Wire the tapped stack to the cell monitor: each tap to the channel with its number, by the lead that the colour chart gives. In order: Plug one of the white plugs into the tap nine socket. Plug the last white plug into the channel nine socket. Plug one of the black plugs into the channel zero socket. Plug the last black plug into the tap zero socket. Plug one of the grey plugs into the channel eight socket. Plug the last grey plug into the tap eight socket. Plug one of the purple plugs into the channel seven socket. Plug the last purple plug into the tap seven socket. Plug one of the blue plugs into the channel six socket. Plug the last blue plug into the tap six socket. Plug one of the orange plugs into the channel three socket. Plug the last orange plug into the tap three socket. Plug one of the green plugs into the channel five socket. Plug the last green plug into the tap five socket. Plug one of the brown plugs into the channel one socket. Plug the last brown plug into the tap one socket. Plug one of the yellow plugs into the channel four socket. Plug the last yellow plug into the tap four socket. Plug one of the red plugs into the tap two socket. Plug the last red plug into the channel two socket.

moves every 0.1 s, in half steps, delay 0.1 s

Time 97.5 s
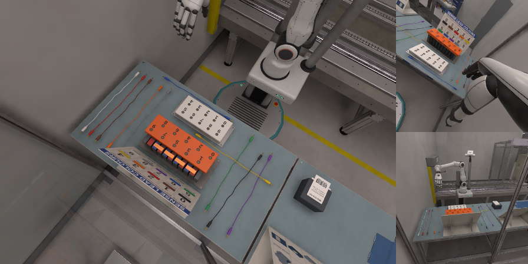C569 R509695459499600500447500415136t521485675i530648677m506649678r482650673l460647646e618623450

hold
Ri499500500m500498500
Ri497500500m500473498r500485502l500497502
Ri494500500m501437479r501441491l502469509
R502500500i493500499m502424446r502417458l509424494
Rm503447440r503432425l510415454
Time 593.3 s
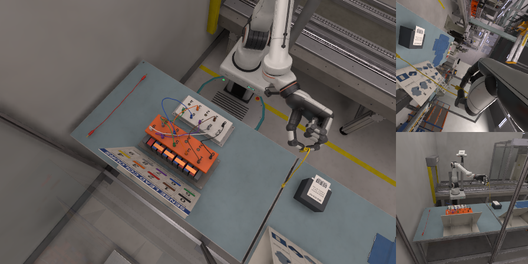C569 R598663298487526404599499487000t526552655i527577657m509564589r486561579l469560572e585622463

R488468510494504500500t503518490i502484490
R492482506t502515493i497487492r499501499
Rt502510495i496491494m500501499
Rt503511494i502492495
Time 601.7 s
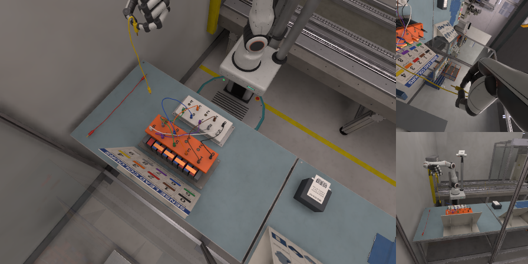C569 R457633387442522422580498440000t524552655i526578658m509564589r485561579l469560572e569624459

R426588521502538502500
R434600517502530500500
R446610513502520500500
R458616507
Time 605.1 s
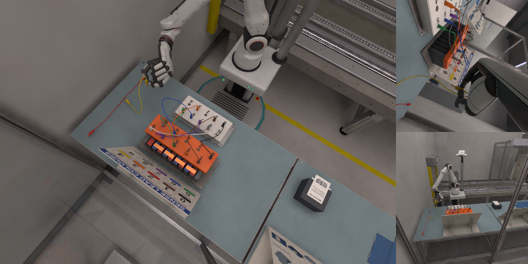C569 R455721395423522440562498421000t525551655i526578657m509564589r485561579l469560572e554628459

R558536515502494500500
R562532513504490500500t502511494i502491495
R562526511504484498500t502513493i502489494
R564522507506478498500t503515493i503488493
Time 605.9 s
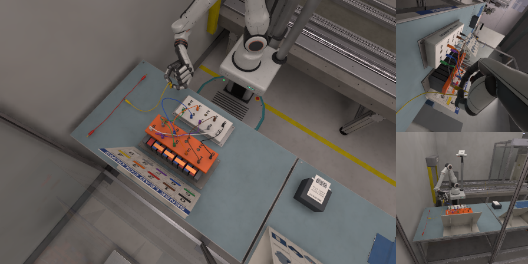C569 R481732397441526424580504440000t526552655i530578658m509564589r485561579l469560572e555627461

R560512483510460500500
R558514479510460500500
R552520473510464500500
R546524471508470500500
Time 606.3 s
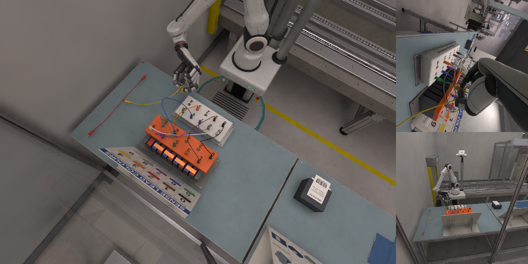C569 R495735392465532412593507465000t526552655i526578657m509564589r485561579l469560572e553628459

R536528472504482498500
R526530480502492498500
R514524490
R506514498
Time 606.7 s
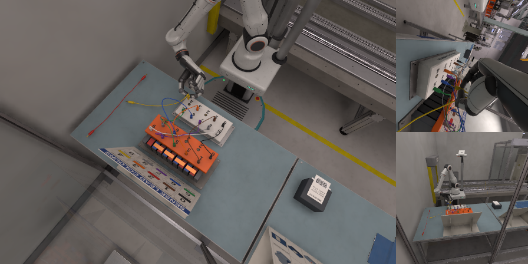C569 R502742387475535410597508476000t526552655i526578657m509564589r485561579l469560572e549630456

R502506500
Rt502514492i502487493m500500499
Rt502510495i502491496m500501499r500501499
Rt502509495i502493496
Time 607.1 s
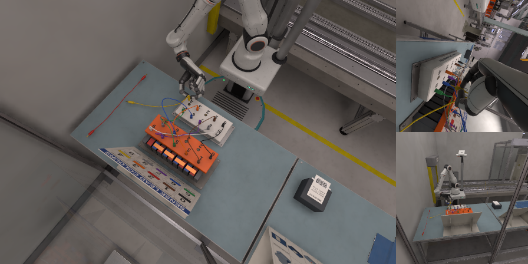C569 R502743386475535410597508476000t526552655i526578657m509564588r485561579l469560572e547631456

hold
Rm500500501
hold
R502504502
R502510504
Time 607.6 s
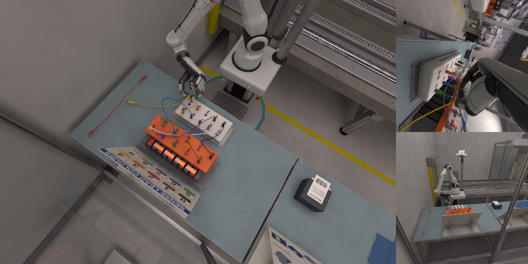C569 R502743386475535410597508476000t526552655i527578657m509565589r485562579l469560572e548631456

R502520506498500500500
R502526506496500498500
R502534506494500496500
R502536506494500498500
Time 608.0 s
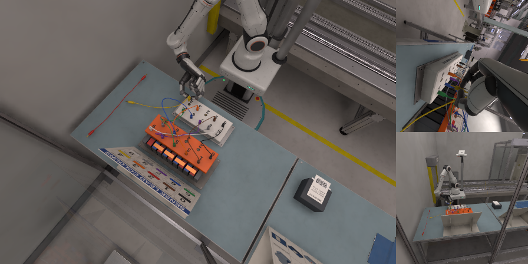C569 R503747387475533409597507476000t526552655i527578657m509565589r485562579l469560572e543633456

R502530504
R502518502i501491495r500500501
R502514500t501508496i501492496
R502512500
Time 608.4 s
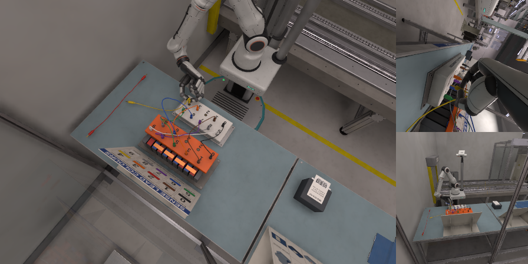C569 R503754388476531408597505476000t526551655i527578657m509565589r486561579l469560572e536637456

R502510500
R502508500
R500506500
hold
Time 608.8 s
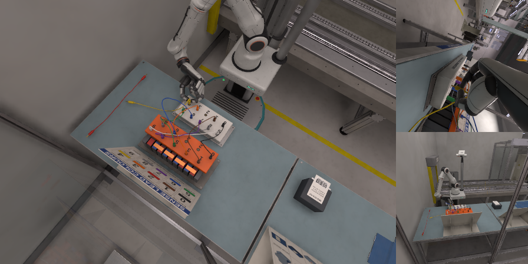C569 R503756388476531408597505476000t526551655i527578657m509565589r486562580l469560572e534638456

R500500500t501510495i501491495
Rt502512494i502489494
R500500500r500500499
R500506502t501509495i501491495
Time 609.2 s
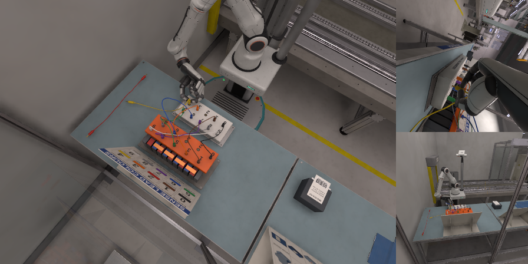C569 R503756388476531408597505476000t526552655i527578657m509565589r486562580l469560572e534638456

R498512502t502511494i501490494
R498516502t502513493i501488493
R498516500t503515492i502487492
R498516500t503517491i503485491
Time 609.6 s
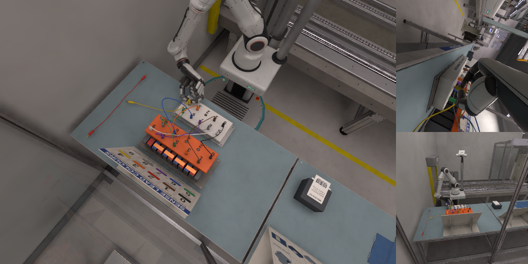C569 R503758388476531408597505476000t525551655i526578657m509565589r486561579l469560572e532639456

R500518500t504518490i503483490
R500520502t505517491i504483490
R500520502i502482489
Rt504517491
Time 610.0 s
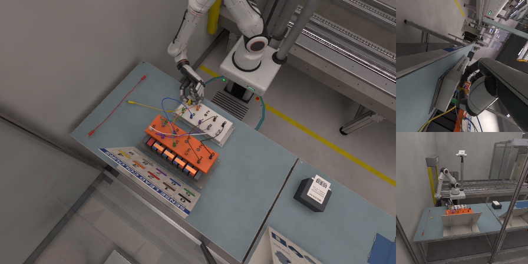C569 R503761388476531408597505476000t522552654i526578658m509565589r486561579l469560572e529642456

R500508502
hold
hold
hold
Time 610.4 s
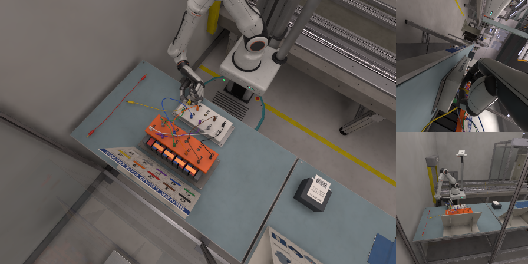C569 R503762388476531408597505476000t522553654i526578658m509565589r486561579l469560572e529642456

R500502502t502509496i502490495
R500498502t501500500i500499500
Rt500499500i500501500
R500498502t500498500i500502500
R500498502t500498500i500502500
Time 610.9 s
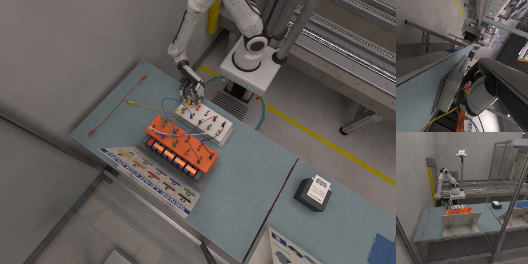C569 R502762389476531408597505476000t522551654i526580658m509565589r486561579l469560572e530642456

Rt500497500i500503500
Rt501492500i499509499m500498506r500498505l501498505
Rt501492500i498510499m500497510l500498504
Rt502495500m500497511r500497509l501497508
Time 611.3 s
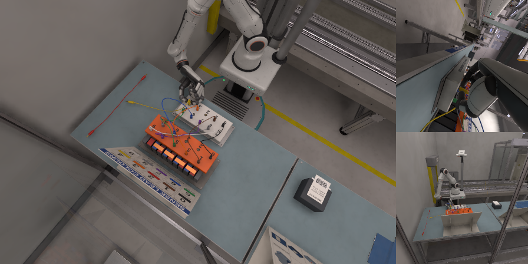C569 R502762389476531408597505476010t523544654i525589657m509562595r486560583l469558575e530641456

Ri499502499m499500508r500499506l500499505
Rm499501506r500500505l500500504
Rm500500503r500500503l501500502
Rm500500503r500500503l501500502
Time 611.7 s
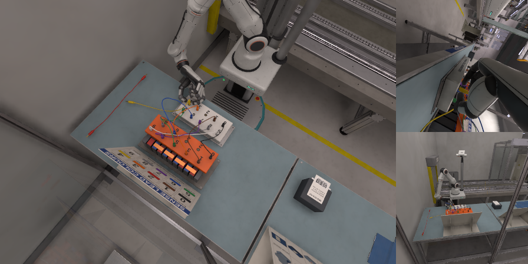C569 R502762389476531408597505476013t524542654i524591656m509562604r486558590l469557581e530641456

R502490498r500500503l501500502
R502480496r500499502l500500502
R500474494l500499502
R500472494r500499501
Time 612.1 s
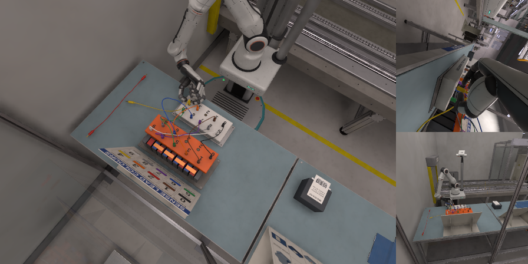C569 R502759388476531408597505476013t524542654i524591656m509561605r486558593l469557583e531640456

R500476496l501499501
R500482496
hold
hold
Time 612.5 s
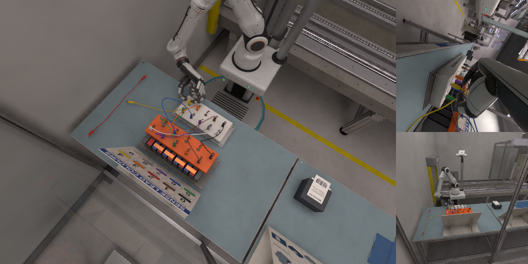C569 R502754387476532408597505476013t524542654i524591656m509561605r486557594l470555585e535637456

hold
hold
Rt500502500i500497500
Rt500505500i501495500
hold
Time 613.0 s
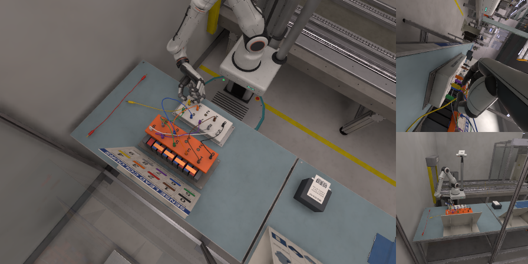C569 R502755387476531408597505476010t524545654i525589657m509561605r486557594l470555585e535637456

Ri501495500
Rt500502500i500495500
Rt500502500i500495500
Rt500503500i500495500
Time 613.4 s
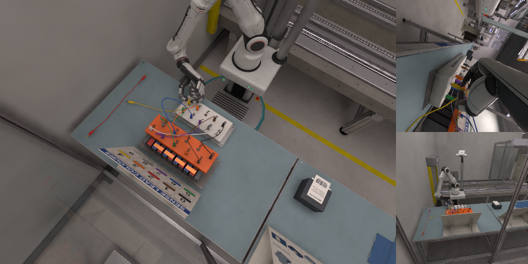C569 R502755387476531408597505476004t524548654i526584657m509562605r486557594l470555585e535637456

R502498500t500503500i501495500
Rt500504500i501495500
Rt500504500i501495500
Rt500504500i500495500
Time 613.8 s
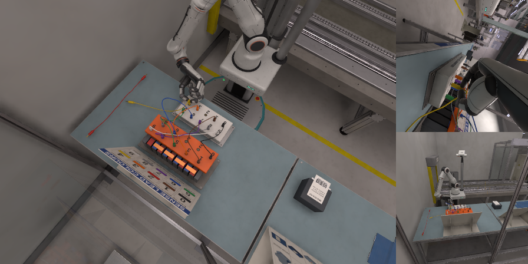C569 R502754387476531408597505476000t524552655i527578657m509562605r486557594l470555585e535637456

Rt500499500i500499499
Rt501506497i501493496m500500498r500500498l500500499
Rt502513493i503486492m500500495r500500496l501500496
Rt502518491i503482490r500500496
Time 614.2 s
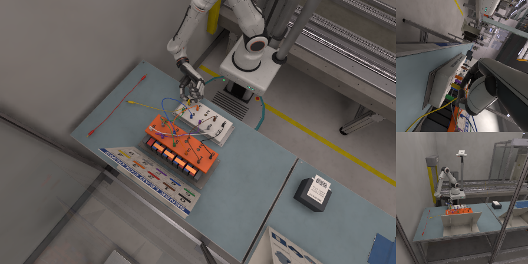C569 R502754387476531408597505476000t525554654i527576657m509562604r486557593l470555584e536637456

Rm500500495r500500496l501501496
Rm500500496r500500496l501501496
Rm500500496r500500496
Rm500500496r500501496l500501497
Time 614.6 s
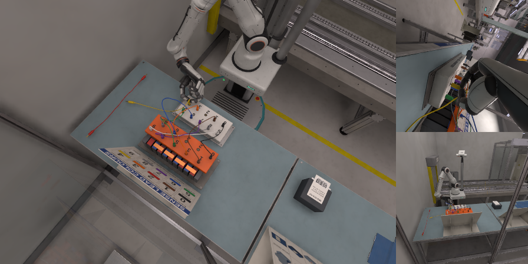C569 R502754387476531408597505476000t524555654i528576657m509562597r486557587l471556578e535637456

R500500502500500500500m500500496r500501496l500501497
R500504502t502517492m500500496r499501496l500501497
R500508502m500501496r499501497l500501497
R500510500
